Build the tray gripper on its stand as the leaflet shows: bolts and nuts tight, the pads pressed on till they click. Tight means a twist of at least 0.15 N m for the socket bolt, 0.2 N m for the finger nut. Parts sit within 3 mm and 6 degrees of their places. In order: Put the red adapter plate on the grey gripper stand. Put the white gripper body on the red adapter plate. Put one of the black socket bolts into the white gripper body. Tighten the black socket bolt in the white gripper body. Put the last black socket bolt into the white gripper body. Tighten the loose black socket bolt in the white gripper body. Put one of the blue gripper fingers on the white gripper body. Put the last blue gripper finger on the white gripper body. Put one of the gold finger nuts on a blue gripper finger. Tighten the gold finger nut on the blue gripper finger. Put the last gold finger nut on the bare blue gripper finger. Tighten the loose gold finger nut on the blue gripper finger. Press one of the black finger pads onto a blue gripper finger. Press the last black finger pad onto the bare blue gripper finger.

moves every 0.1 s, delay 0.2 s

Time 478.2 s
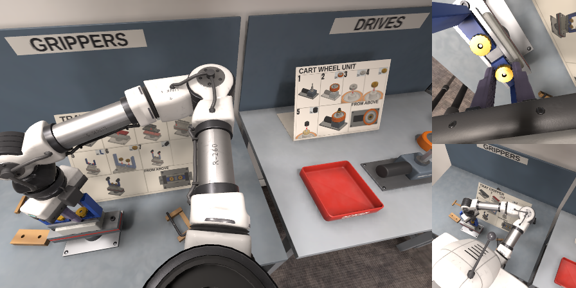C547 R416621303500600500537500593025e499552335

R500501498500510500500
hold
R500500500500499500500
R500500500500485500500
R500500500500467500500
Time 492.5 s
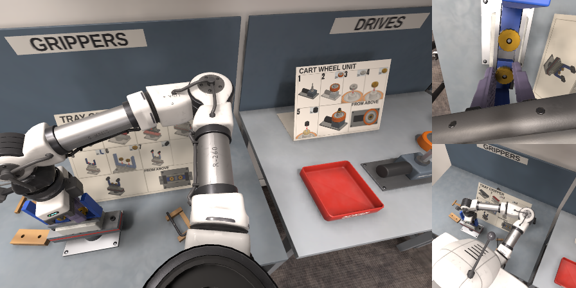C547 R415621302500600501457499591025e499558336

R503500498500515499500
R503500498500515499500
R503500498500514499500
R503500498500514499500
R503499498500514499500
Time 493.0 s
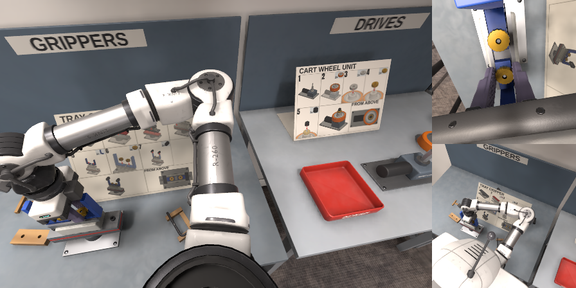C547 R415621302500600501484499599025e499556336

R503499498500514499500
R503500497499514500500
R503500497499515500500
R503500497500514499500
R503500497500514499500
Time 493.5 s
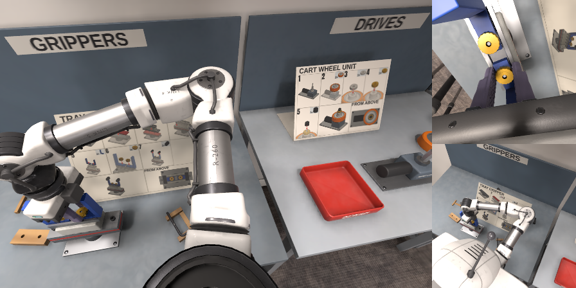C547 R415621303499600501507499600025e500554335

R503500497499514499500
R503500497499514499500
R503500496499514499500
R503500496499515499500
R503500496499515499500
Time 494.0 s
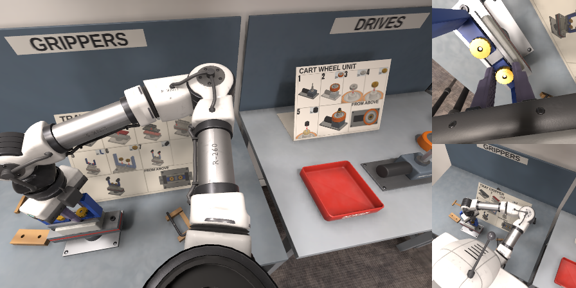C547 R415621303499600501531499595025e499552335

R503500496499514499500
R503500495499514499500
R503500495499514499500
R502500495499513499500
R502500495499509499500
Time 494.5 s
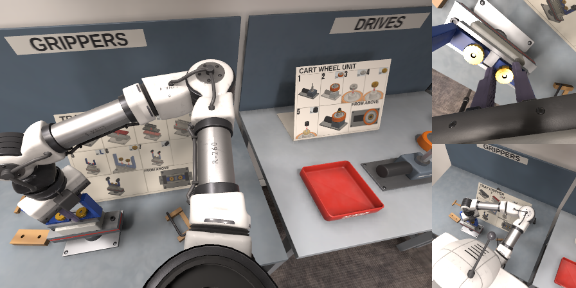C547 R415621303500600501556499583024e499550334

hold
hold
R502500497499500500515
R502500498499497500506
R503500499499483499500e502510503
